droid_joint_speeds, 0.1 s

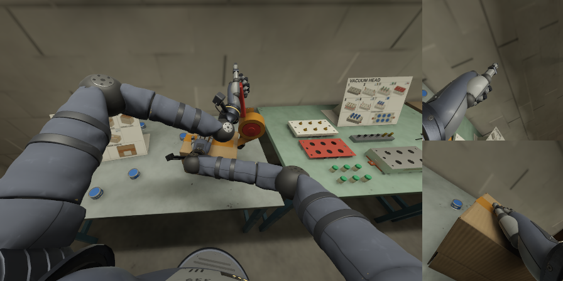R joints 59 -3 -93 78 2 -80 92, 567 136 925, 36 1 -93, 93 2 36, 29, tips 55 104 74, 27 142 99, 5 153 103, -18 144 99, -40 123 85. L joints 98 17 -116 101 -24 -76 -137, 636 -60 1279, 53 -77 35, -82 -57 -4, 0, tips 66 -95 79, 22 -49 76, 5 -41 70, -12 -39 68, -28 -42 70. Torso joints 782. Base. Head 9 47. Camera 126 11 1494, 67 11 -73, 16 -99 0

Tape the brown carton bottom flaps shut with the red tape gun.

[0.00, 0.01, 0.00, 0.01, 0.00, 0.00, 0.00, 0.85, 0.000, 0.000, 0.000, 0.000, 0.000, 0.000, 0.000, 0.000, 0.000, 0.001, 0.006, -0.011, 0.000, 0.000, 0.000, 0.09, 0.05, -0.05, 0.04, 0.03, 0.03, 0.04, 1.00, 0.000, 0.000, 0.000, 0.000, 0.000, 0.000, 0.000, 0.000, 0.000, 0.000, 0.000, 0.000, 0.000, 0.000, 0.000, 0.001, 0.000, 0.000, 0.00, 0.00, 0.00]
